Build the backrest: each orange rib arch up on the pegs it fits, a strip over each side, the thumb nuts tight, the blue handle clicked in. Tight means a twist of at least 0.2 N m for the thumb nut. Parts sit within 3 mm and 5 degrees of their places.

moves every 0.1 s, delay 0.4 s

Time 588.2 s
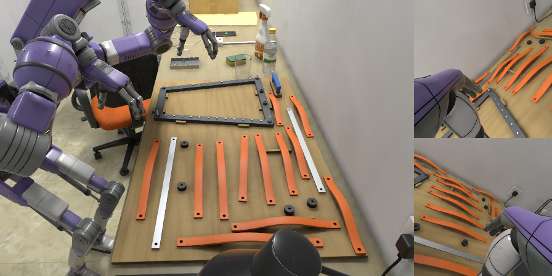C538 R443611427500600500597500474096t515488623i521606624m504606625r487607622e409593365 L491606502500600500403500525096t515512623i521394624m504394625r487393622e451613557

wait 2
Ri501500500r500489501
Ri502500500m501500500r500458494
Ri502500500m502500500r502437467
Rr503451448
Rr502480459
Rr501497481
Rr500499493
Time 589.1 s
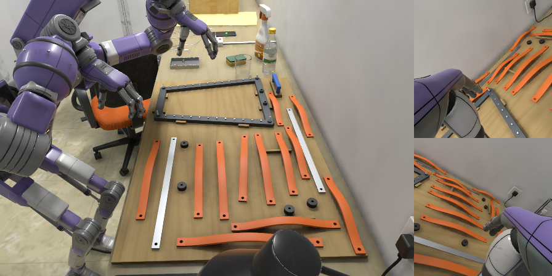C538 R443611427500600500597500474096t515488623i522605624m504606625r487588622e409593365 L491606502500600500403500525096t515512623i521394624m504394625r487393622e451613557

Rr500500495
R500501500r500501496 L500501500
Re499499499 Le498499502
Re498497498 Le497497503
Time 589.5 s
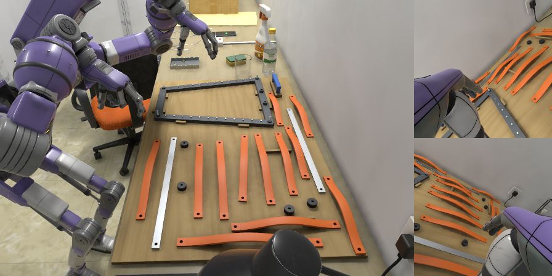C538 R443611427500600500597500474096t515488623i523606624m506606625r490540571e409593365 L491606502500600500403500525096t515512623i521394624m504394625r487393622e451613557

Re497495498 Le495495504
R500501500e497494497 L500501500e494494505
Re496493497 Le493493507
Re496493497 Le493493507
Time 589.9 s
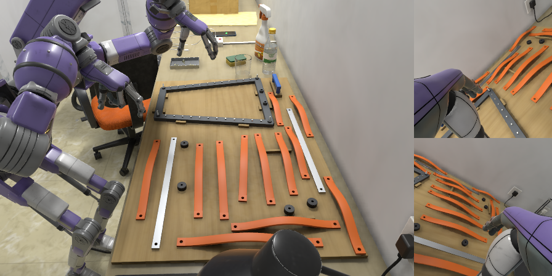C538 R443611427500600500597500474096t515488623i523606624m506606625r490540566e409593365 L491606502500600500403500526096t515512623i521394624m504394625r487393622e451613557

Re496493497 Le493492506
Re496492497 Le492490506
Re495491497 Le491490507
Re495491497 Le491489507
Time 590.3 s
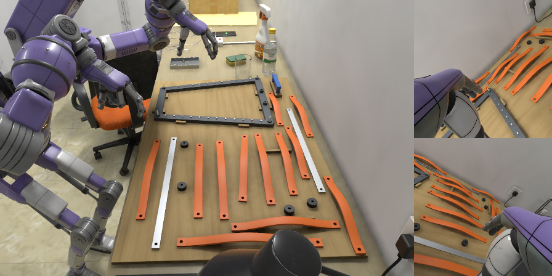C538 R443611427500600500597500474096t515488623i523606624m506606625r490540566e408591364 L491607502500600500403500526096t515512623i521394624m504394625r487393622e449610559

R500500500e495491497 Le491489507
Re496492498 L500500500e492490506
R500499500e497493498 Le494492504
Re498495499 L500500500
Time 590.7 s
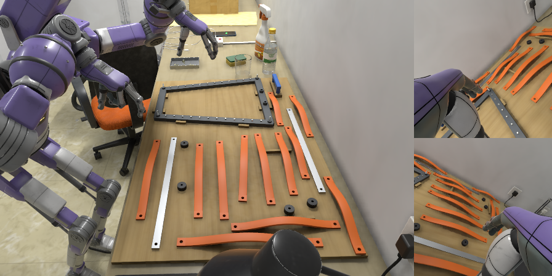C538 R443611427500600500597500474096t515488623i523606624m506606625r490540566e406587363 L491607502500600500403500526096t515512623i521394624m504394625r487393622e446607562

L500499500
L500499500
hold
hold
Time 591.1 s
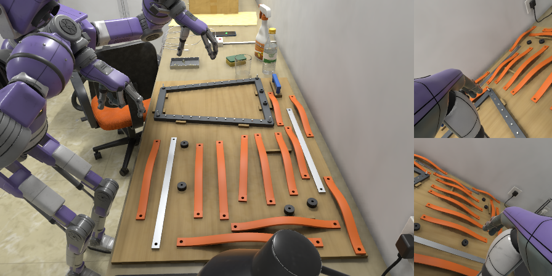C538 R443611427500600500597500474096t515488623i523606624m506606625r490540566e404584362 L491607502500600500403500525096t515512623i521394624m504394625r487393622e442603564

Rt500504501i500493501m500496500 L486504512500505500500
Rt500509501i500488501m500491500e497494498 L472510524500511500500
Rt500511501i500486500m500488500 L462515534500514500500
Rt500513500i501488500m500488500 L460515535500515500500
Rt500512500i501488500m500488500 L460515534500515500500
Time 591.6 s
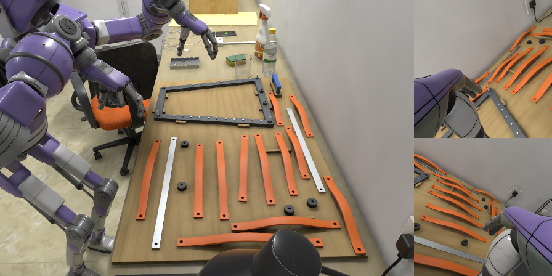C538 R443611427500600500597500474096t515488623i523605624m506606625r490540566e404583362 L490607502500600500403500526096t515512623i521394624m504394625r487393622e442602564

Rt500512500i500487500m500488500 L460515533500515501500e410440539
Rt500513500i500488500m501488500 L459515533500516501500e408433522
Rt500512500i500495500m501488500 L459515535499516501500e413445508
Rt500510500i500495500m500493500 L460514535499515500500e426467498
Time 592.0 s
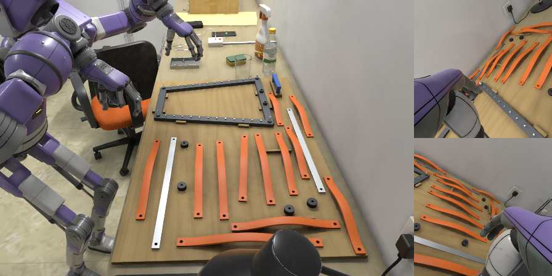C538 R443611427500600500597500474072t515503624i524588625m506592625r490540566e403582361 L476613516501600500410501544096t515512623i521394624m504394625r487393622e424600582

Rt500502500m500495500 L461514534499514500500e436486495
Rt500502500m500497500 L466513530499512500500
Rt500503500i500498500 L472511524499510501500
Rt499500500i500499500 L482507516500507501500
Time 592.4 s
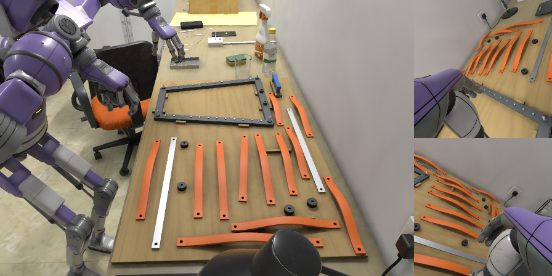C538 R443611426500600500597500474043t515518624i524575625m507576625r490540566e403582361 L459619529500600501423500563096t515512623i521394624m504394625r487393622e388577593

Rt500503500i500498500m500498500
Rt500501500i500501500m500499500 L499500501
Rt500501500i500501500
Rm500501500
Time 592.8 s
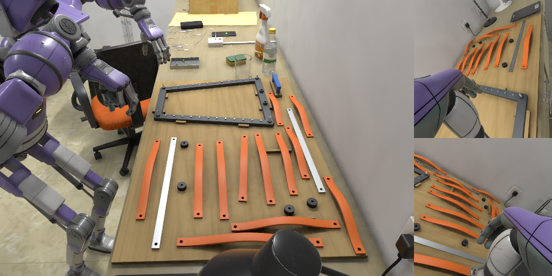C538 R443611427500600500597500474036t515521624i524572625m507572625r490540566e403582361 L447623540501600499433501574096t515512623i521394624m504394625r487393622e366574591

B502501505
B505504517
B510508532
R501500501 L501501501 B514512546
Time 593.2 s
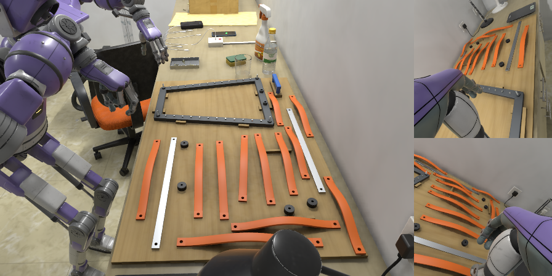C538 R443611427500600500597500474034t515522624i524572625m507571625r490540566e403582361 L446624541500600500435501576096t515512623i521394624m504394625r487393622e364574590

B518516557
B521518568
B523520575
B524521578
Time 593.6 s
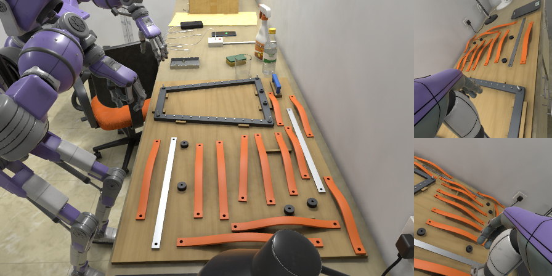C538 R448611433500600500598500480035t515522624i524572625m507572625r490540566e410582365 L444624548501600500430500572096t515512623i521394624m504394625r487393622e361574592

B524521579
B523520575
B521519570
B519516562
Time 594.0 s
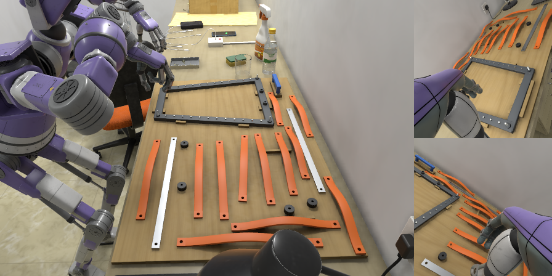C538 R465611459500600500600500500035t515522624i524572625m507572625r490540566e439582383 L438624571501600500418501557096t515512623i521394624m504394625r487393622e349574597

B516513552
B513510540
B508507525
B503503512
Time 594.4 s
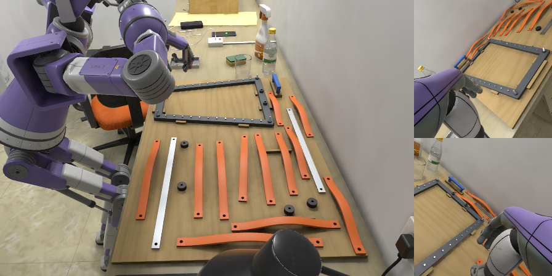C538 R476611490500600500598500521035t515522624i524572625m507572625r490540566e468582411 L427624594501600500408501538096t515512623i521394624m504394625r487393622e333574600

hold
hold
hold
hold
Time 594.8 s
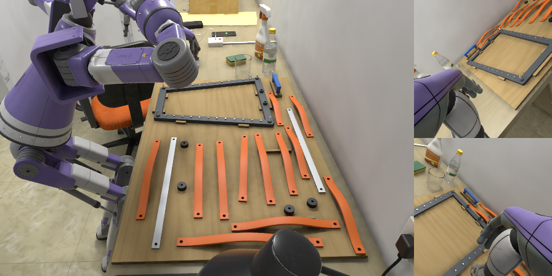C538 R480611506500600500595500531035t515522624i524572625m507572625r490540566e481582428 L420624604501600500404501529096t515512623i521394624m504394625r487393622e325574600

hold
hold
hold
hold
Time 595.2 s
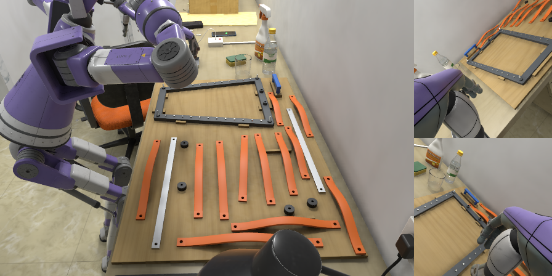C538 R479611505500600500595500531035t515522624i524572625m507572625r490540566e481582429 L419624603501600500404500529096t515512623i521394624m504394625r487393622e324574600

R499502501501501502500
R496504502502502505500
R493506503504503509500e499502494
R489508504506504512500e497499493
R486510505508506516500e496502491
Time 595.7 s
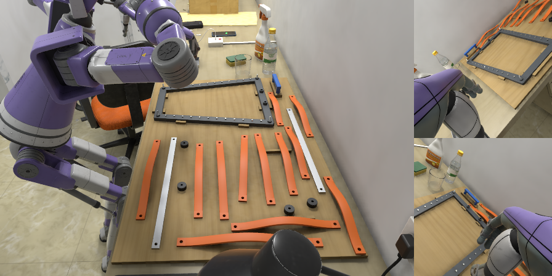C538 R479611505500600500595500531035t515522624i524572625m507572625r490540566e481582429 L420624603500600500404500529096t515512623i521394624m504394625r487393622e324574600

R482511506509508520500e498505490
R480509508511511525500e497504488
R476507510512514529500e496506487
R475503511513517534500e494506485
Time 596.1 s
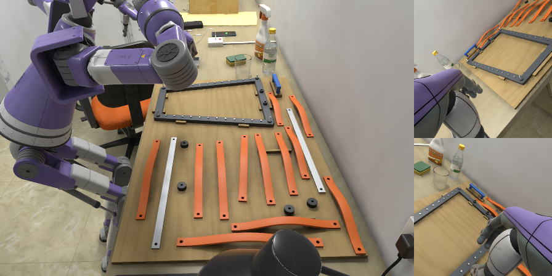C538 R475614507486599507596511526035t515522624i524572625m507572625r490540566e481582428 L420624603501600500404500529096t515512623i521394624m504394625r487393622e324574600

R474498512513521538500e493506484
R476490514513525542500e492506482
R480483516513529547500e491508482
R489475517512533551500e489507479
